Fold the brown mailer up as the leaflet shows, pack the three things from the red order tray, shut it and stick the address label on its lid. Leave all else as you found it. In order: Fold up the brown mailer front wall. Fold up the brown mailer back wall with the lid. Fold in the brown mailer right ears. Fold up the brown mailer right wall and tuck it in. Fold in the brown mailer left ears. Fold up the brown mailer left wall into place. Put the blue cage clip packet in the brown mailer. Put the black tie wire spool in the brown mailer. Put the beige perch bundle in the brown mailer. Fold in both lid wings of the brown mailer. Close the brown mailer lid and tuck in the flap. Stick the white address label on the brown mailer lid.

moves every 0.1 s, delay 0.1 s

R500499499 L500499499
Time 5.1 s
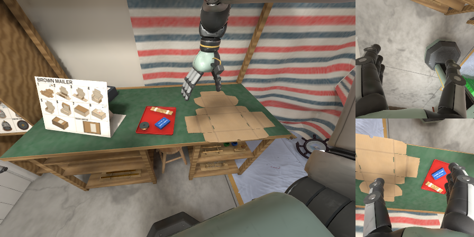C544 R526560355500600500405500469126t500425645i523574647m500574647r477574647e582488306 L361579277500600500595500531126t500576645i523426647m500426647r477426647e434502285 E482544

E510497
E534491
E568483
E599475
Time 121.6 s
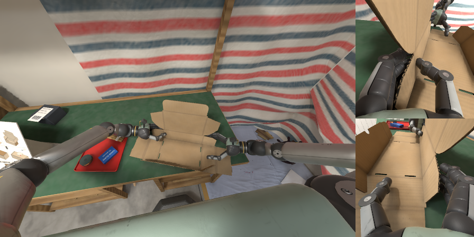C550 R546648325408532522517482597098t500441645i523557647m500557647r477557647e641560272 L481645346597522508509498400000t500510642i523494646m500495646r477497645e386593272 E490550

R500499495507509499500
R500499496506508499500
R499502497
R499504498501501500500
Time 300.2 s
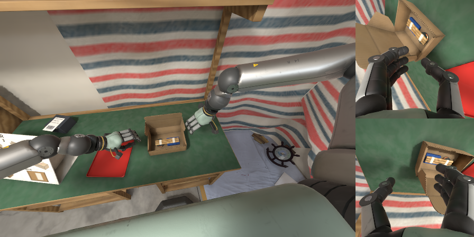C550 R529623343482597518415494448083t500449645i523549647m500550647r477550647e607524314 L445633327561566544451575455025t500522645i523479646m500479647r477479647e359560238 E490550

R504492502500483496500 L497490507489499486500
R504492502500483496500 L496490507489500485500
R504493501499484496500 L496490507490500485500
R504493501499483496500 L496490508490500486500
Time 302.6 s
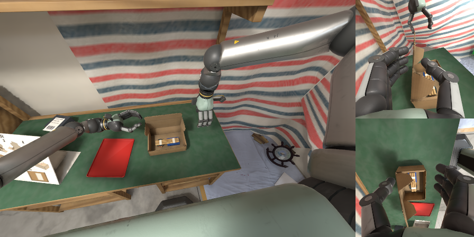C550 R531615351499600500517500402083t500449645i523549647m500550647r477550647e591512317 L449620348599500517516534407025t500522645i523479646m500479647r477479647e372583259 E490550

R501500499 L501499499
L502499499
R501500499
R501500499
hold
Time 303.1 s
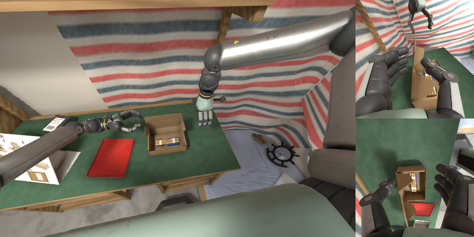C550 R531615351499600500517500401083t500449645i523549647m500550647r477550647e591512317 L449620349599500517516534407025t500522645i523479646m500479647r477479647e372583259 E490550

hold
L506498500t500498500i500502500m500503500r500503500
L511498501t500499500i500501500m500501500r500501500
L513499501t500494498i500503499m500503499r500503499
L512500501t500498500i500502500m500502500r500502500
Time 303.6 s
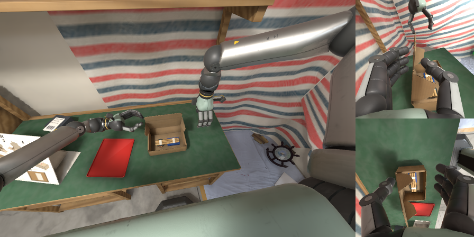C550 R531615351499600500517500401083t500449645i523549647m500550647r477550647e592512318 L451620349599500517516534407023t500521645i523480646m500481647r477481647e372583260 E490550

L512500501t500497500i500501500m500502500r500502500
L512500501t500493498i500503499m500504499r500504499
L512499500t500500501i500501500m500501500r500501500
L512499500t500497499i500502500m500502499r500502499
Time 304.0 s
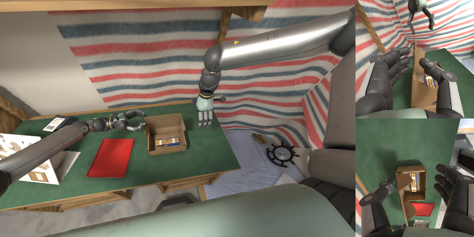C550 R531615351499600500517500401083t500449645i523549647m500550647r477550647e592512317 L457620350599500517516534407015t500516644i523483646m500484646r477484646e374585262 E490550

L508499500t500503501i500500501m500499501r500499501
hold
hold
hold
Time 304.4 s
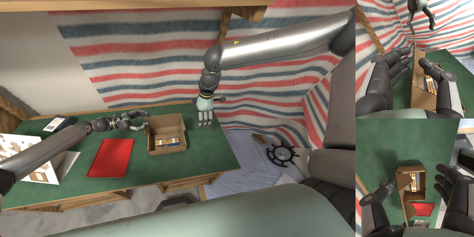C550 R531615351499600500517500401083t500449645i523549647m500550647r477550647e592512317 L460620350599500517516534407018t500518644i523483647m500483647r477483647e375585262 E490550

hold
Lt500499501i500502500m500503500r500502500
Lt500496501i500505500m500506500r500506500
Lt500496500
Lt500495500i500505500m500506500r500506500
Lt500494500i500505500m500506500r500506500
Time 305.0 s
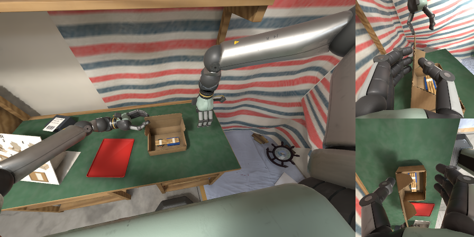C550 R531615351499600500517500401083t500449645i523549647m500550647r477550647e592512317 L460620350599500517516534407009t500515645i523488647m500489647r477489647e375585262 E490550

Li500505500m500506500r500506500
Lt500495500i500505500m500501499r500502499
Lt500494500i500505500m500500499r500500499
Lt500496498i500501499m500504498r500504498
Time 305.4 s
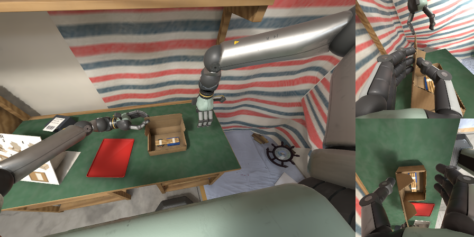C550 R531615351499600500517500401083t500449645i523549647m500550647r477550647e592512317 L459620350599500517516534407001t500510646i523492647m500491647r477491647e375585262 E490550

Lt500491495i500504497m500508497r500508497
Lt500485492i500508496m500511496r500511496
Lt500484491i500508496
hold
hold
Lt500485492
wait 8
L499500498
hold
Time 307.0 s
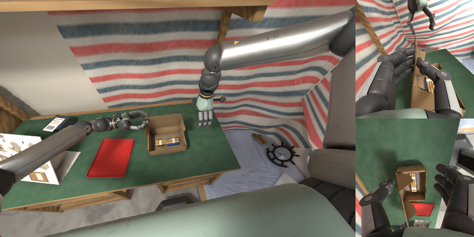C550 R531615351499600500517500401083t500449645i523549647m500550647r477550647e591512317 L459620350599500517516534407000t500509644i523493646m500493646r477493646e374585262 E490550

hold
L500499499
Le499497503
L501501496504500501500
L501502493509500502500
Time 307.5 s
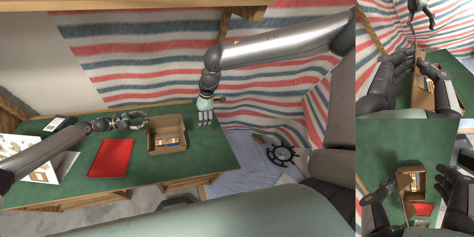C550 R531615351499600500517500401083t500449645i523549647m500550647r477550647e591512317 L459619350599500517516535408000t500509644i523493646m500493646r477493646e374584262 E490550

L502504490513500502500
L502505488516500502500
L502506486517500503500
L502508486517500503500
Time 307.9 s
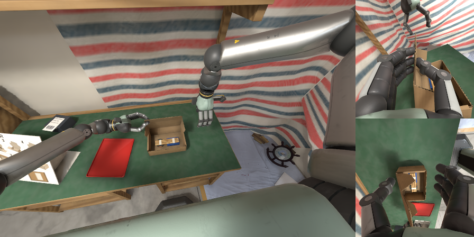C550 R531615351499600500517500401083t500449645i523549647m500550647r477550647e592512317 L460621346598500517515553417000t500509644i523493646m500493646r477494646e372583259 E490550

L502509486517500503500
L502510486517500503500m500511496
L502509487517500503500
L502510488515501503500
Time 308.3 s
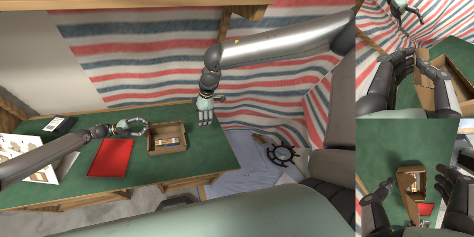C550 R531615351499600500517500401083t500449645i523549647m500550647r477550647e591512317 L461624342598499518512574434000t500508644i523492646m500493647r477493647e371583257 E490550

L502508492509501502500
hold
hold
Lt500487493i500508497m500512494r500512495
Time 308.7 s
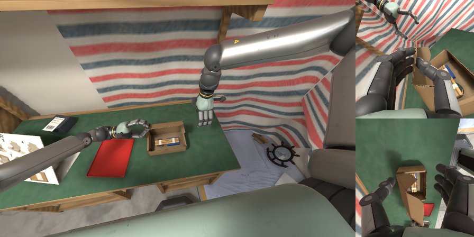C550 R531615351499600500517500401083t500449645i523549647m500550647r477550647e591512317 L461625340598499517511581443000t500508644i523493646m500492647r477492647e371583257 E490550

L501504496499500501500
L501506493503501502500
L501508489508502503500
L501510488511502504500
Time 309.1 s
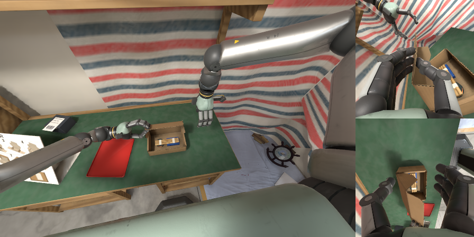C550 R531615351499600500517500401083t500449645i523549647m500550647r477550647e591512317 L461626339599500517509584447000t500508644i523493646m500492647r477491647e370582257 E490550

L501512489512502505500
L500508493513501505500r500509496
L500508494512501505500
L500505496508501503500
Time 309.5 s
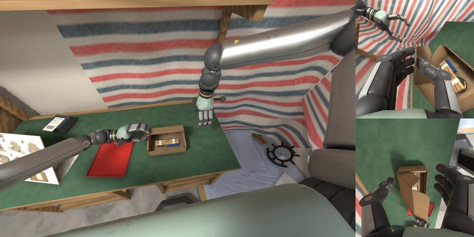C550 R531615351499600500517500401083t500449645i523549647m500550647r477550647e592512318 L462630335599504515502593463000t500509644i523492646m500493646r477494646e370581257 E490550

hold
Lr500507497
hold
L501500500501500501500
L501501499506500503500e500495504
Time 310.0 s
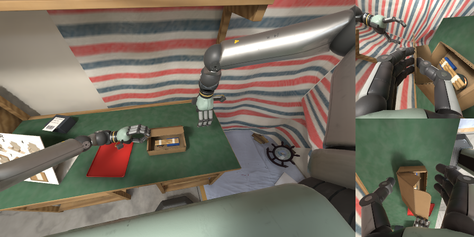C550 R531615351499600500517500401083t500449645i523549647m500550647r477550647e591512318 L462631334599505514500594467000t500509644i523492646m500493646r477495646e370581257 E490550

L501504497512500505500
L501505497514500506500
L501505497514501506500
L501505497514501506500i500511496r500505499
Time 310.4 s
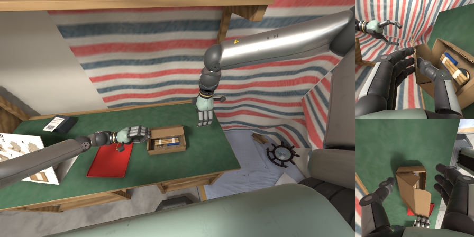C550 R531615351499600500517500401083t500449645i523549647m500550647r477550647e591512318 L462633333598510514493599485000t500509644i523491647m500494646r477496646e369578257 E490550

L501506497515500506500
L501506497514499506500
L501505497514499506500
L501505497514500506500t500484492r500503498
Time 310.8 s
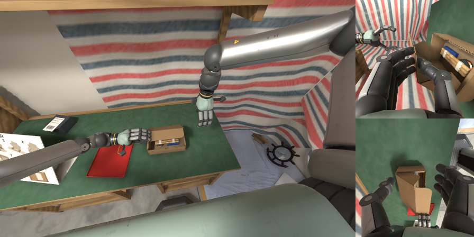C550 R531615351499600500517500401083t500449645i523549647m500550647r477550647e592512318 L462636332597515517484599505000t500510645i523491647m500494646r477497646e368577257 E490550

L501506498514500506500
L502506498515499506500
L502506498514498506500e499496500
L501505499514498506500
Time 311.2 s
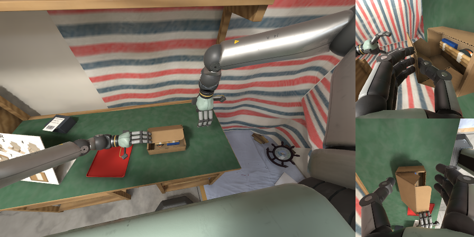C550 R531615351499600500517500401083t500449645i523549647m500550647r477550647e592512318 L462639331596519521476594525000t500510645i523491646m500494646r477496646e367575256 E490550

L501505499515498506500
L501506499514498506500
L501505499513498506500
L500503499509498504500
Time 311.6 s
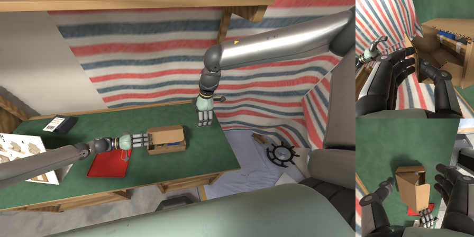C550 R531615351499600500517500401083t500449645i523549647m500550647r477550647e592512318 L462642332594522528468585542000t500510645i523491646m500494646r477496646e367575255 E490550

hold
hold
hold
R483500497497500499500
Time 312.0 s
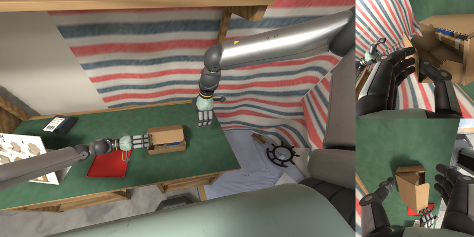C550 R531615351499600500517500401083t500449645i523549647m500550647r477550647e591512318 L462642331593522529466583544000t500510645i523491646m500494646r477496646e367575255 E490550

R465501496494500499500e460500514
R457503496492500499500
R458503498492501499500 Lm500510496r500502499
R462504499493501499500
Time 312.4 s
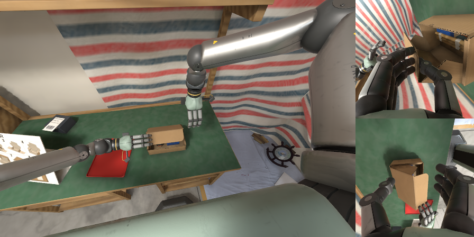C550 R515616349501599489517489402083t500449645i523549647m500550647r477550647e574513323 L462642331593522529467583544000t500510645i523491646m500494646r477496646e367575255 E490550

R465504500494501499500
R466506501494500499500
R465510502494500499500
R464514503494500500500
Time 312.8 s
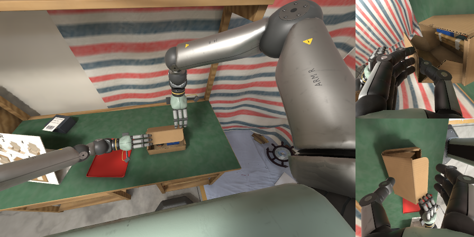C550 R499619350504598480516479403083t500449645i523549647m500550647r477550647e555518327 L462642331593522529466583544000t500510645i523491646m500494646r477496646e367575254 E490550

R466516504495501500500
R471517504495501500500
R477517503495500500500
R485517501496500499500
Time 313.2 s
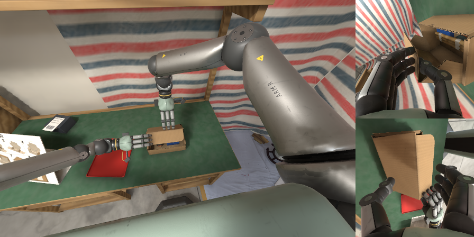C550 R486626352504596471515471405083t500449645i523549647m500550647r477550647e538527326 L462642331593522529466583544000t500510645i523491646m500494646r477496646e367575254 E490550

R493518498497500499500
R498519494
R502518493
R504517492
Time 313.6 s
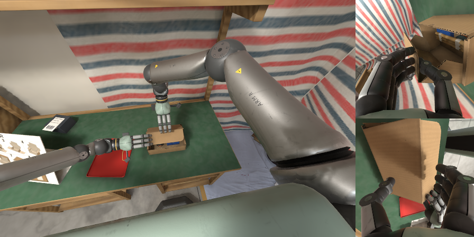C550 R484635350505595468514468406083t500449645i523549647m500550647r477550647e533534327 L462642331593522529466583544000t500510645i523491646m500494646r477496646e367575254 E490550

R503516493
R502513493
R502510496
R502507497
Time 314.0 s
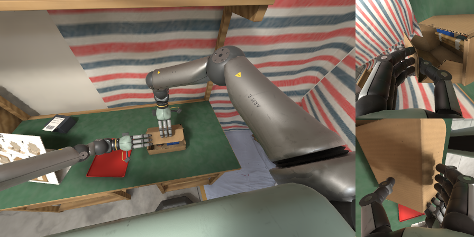C550 R484641348505595469514468406083t500449645i523549647m500550647r477550647e535537328 L462642331593522529466583544000t500510645i523491646m500494646r477496646e367575254 E490550

R501505497
hold
R501500498
Li500512495r500501500
hold
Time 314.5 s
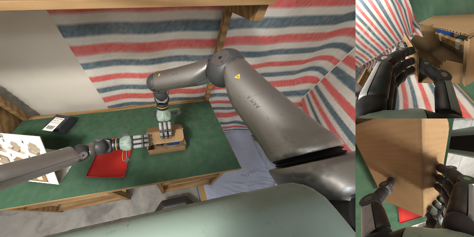C550 R484642347505595469514468406083t500449645i523550647m500550647r477550647e535538328 L462642331593522529466583544000t500510645i523491646m500494646r477495646e367575254 E490550

Lt500487494i500509496m500507497
Lt500496498i500503499m500503499r500501500
Lt500501500i500499500m500499500r500500499
Lr500499500
Li500499500m500499500
Lt500501500i500499500m500499500r500498500
Lt500503500i500498500m500497500r500496500
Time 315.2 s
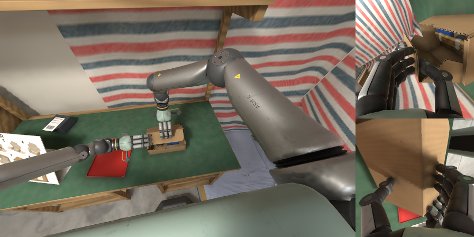C550 R484642347505595469514468406083t500449645i523550647m500550647r477550647e535538328 L462642331593522529466583544003t500512645i523489647m500492646r477495646e367575254 E490550

Lt500504500i500497500m500496500r500496500
Li500497499m500496499
Lt500501500m500498500
hold
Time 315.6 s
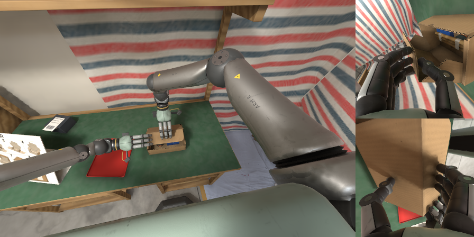C550 R484642347505595468514468406084t500449645i523550646m500551647r477551647e535538328 L462642331593522529466583544010t500515645i523485646m500488646r477491646e367575255 E490550

hold
Lm500501500
hold
Rm500498500 L502499500
Rr500498500 Li500501501
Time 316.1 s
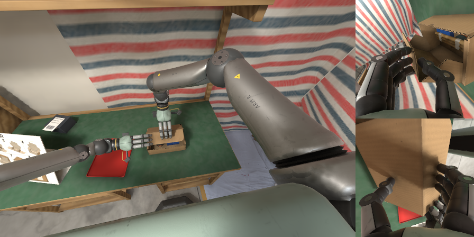C550 R484642347505595468514468406084t500449645i523551646m500551647r477551647e535538328 L462642332593522529466583544009t500515645i523484646m500488646r477491646e367575255 E490550

Li500502501
hold
Ri500498500
Rr500498500
L499500499i500502499
Rm500497500 L496499499
L492498498
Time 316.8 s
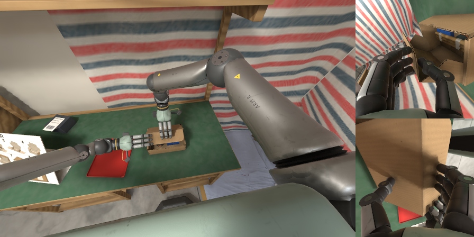C550 R484642347505595468514468406084t500449645i523551646m500551647r477551646e535538328 L462642331593522529466583544009t500515645i523485647m500489646r477491646e367575254 E490550

Ri500498501 L489498497i500503499
Rr500497501 L487499497
L485498497i500501500
Rr500497500 L484498496
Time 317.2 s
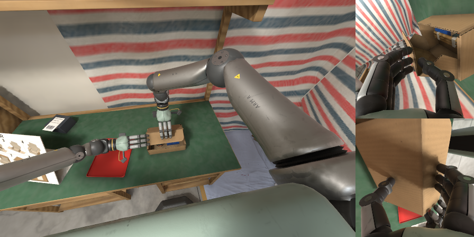C550 R484642347505595468514468406084t500449645i523550647m500550647r477550647e535538328 L456642331593522530466583544009t500515645i523487646m500489646r477491646e365573251 E490550

L485500496m500499500r500497500
L489500498m500498500r500496500
Ri500498500 L495500499
hold
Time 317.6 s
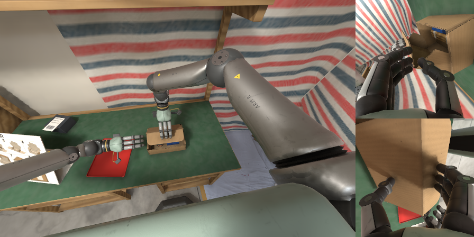C550 R484642347505595468515468406083t500449645i523550647m500550646r477550646e535538328 L451642330593522530466583544010t500515645i523487647m500487646r477488646e364572249 E490550

hold
hold
R501501500502500501500i500497499
R501502500503500501500
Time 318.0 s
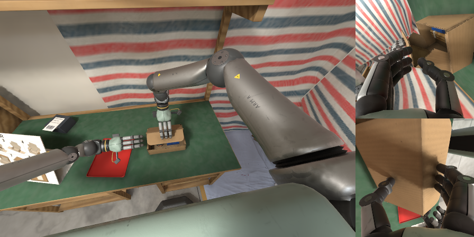C550 R484642347505595469515469406083t500449645i523550647m500550646r477550646e535538328 L450642330593522530466583544011t500515645i523487647m500487646r477487646e364572249 E490550

R501502500504500501500
R501503500505500501500
R501503500505500501500e502497500
R501503501504501501500i500499501r500499501
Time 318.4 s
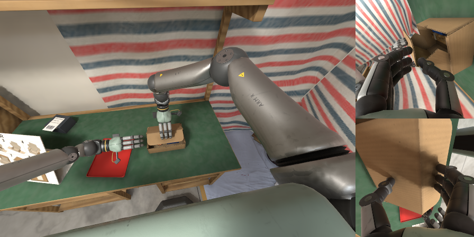C550 R484644348504597475515474405083t500449645i523549646m500549646r477549646e538537329 L450642329593522529466583544011t500515645i523487647m500487646r477487646e364572249 E490550

R501504501503501500500
R501505501503500500500i500499501
R500505501i500499500
R500504500502500501500m500499500r500498500
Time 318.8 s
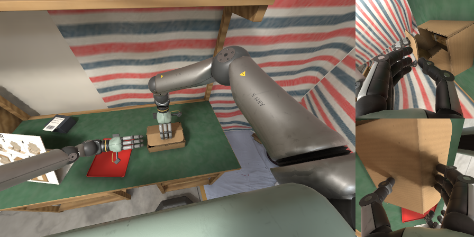C550 R484645349503597478515478404083t500449645i523549647m500549646r477550647e538537329 L450642329593522529466583544011t500515645i523487647m500487646r477487646e364572249 E490550

R501504501
R501504502
R501504502
R501504501
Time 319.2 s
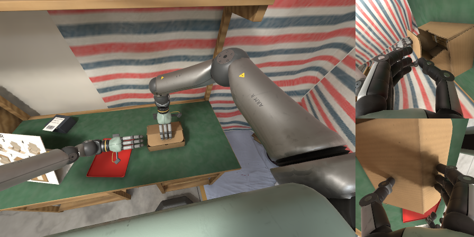C550 R484647349503598479515479403083t500449645i523550646m500550646r477550647e538538329 L450642329593522529466583544011t500515645i523487647m500487646r477487646e364572249 E490550

hold
Rr500497500
hold
hold
Ri500499501m500499501 L495498500496499505500t500503499i500497500m500497500r500497500
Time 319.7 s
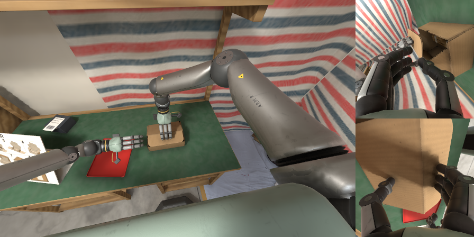C550 R484648350503598479515479403083t500449645i523550646m500550646r477550647e538539329 L450642330593522530466583544011t500515645i523487647m500487646r477487646e364572249 E490550

L488496500493497511500t500507499i500493500m500493500r500493500
Rt500499500 L485496500492496514500t500510500i500490500m500490500r500490500e493477495
Rr500497499 L485497499492496514500t500512500i500489500m500489500r500489500
L486497501492496513500t500512500i500488500m500488500r500488500
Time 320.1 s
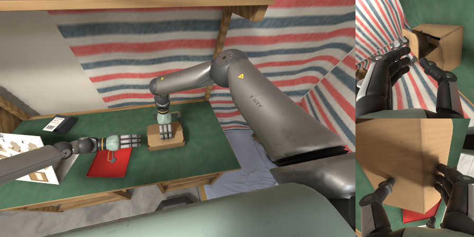C550 R484648350503598479515479403084t500449645i523550647m500550647r477550647e538539329 L445641330587539531452581534025t500522645i523479647m500479646r477479646e361564246 E490550

Ri500499500 L488498501492496513500t500512500i500488500m500488500r500488500
Rt500499499 L489498502492496514500t500512500i500488500m500488500r500488500
L491498503492496514500t500513500i500488500m500488500r500488500
Ri500499499m500498499r500499500 L492497504492496514500t500513500i500488500m500488500r500488500
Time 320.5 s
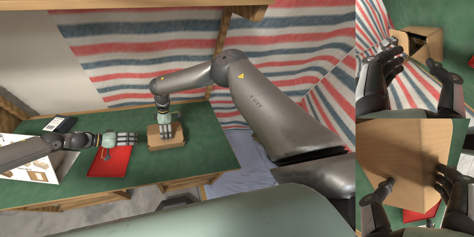C550 R484648350503598479515479403084t500448645i523550647m500550647r477549646e538539329 L439641330575558530435573522052t500535645i523466647m500465646r477465646e361558246 E490550

Rr500500501 L493497504492496514500t500513500i500488500m500488500r500488500
L495497505492496513500t500513500i500488500m500488500r500488500
Rt500501501i500499500 L497498506492496513500t500513500i500488500m500488500r500488500
L499500506492496514500t500513500i500488500m500488500r500488500
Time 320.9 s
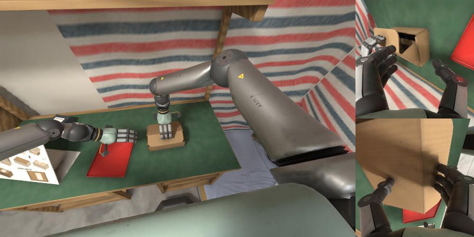C550 R484648350503598479515479403084t500448644i523550646m500550646r477549646e538539329 L435641333561575526421561509081t500550645i523451647m500451647r477451647e362554252 E490550

Ri500499500 L500502507492496514500t500513500i500488500m500489500r500489500e512487530
L500505507492496514500t500512500i500489500m500489500r500489500
Rr500500501 L500509507492496514500t500513500i500489500m500489500r500489500
Rm500499501 L500512507492496513500t500511500i500490500m500490500r500490500
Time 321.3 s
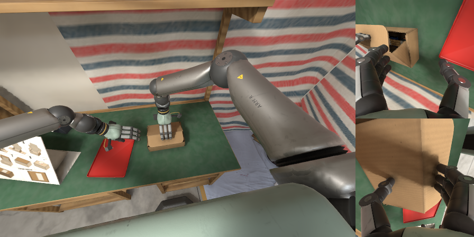C550 R484649350503598479515479403083t500448645i523550646m500550646r477550647e538540329 L434644335542589519410544497109t500564645i523437647m500437647r477437647e367551265 E490550

L500513508492496513500m500493500r500493500
Ri500500501r500499500 L501516507492496514500
L502517507492496514500i500499500
Rm500499500 L502518507492496514500
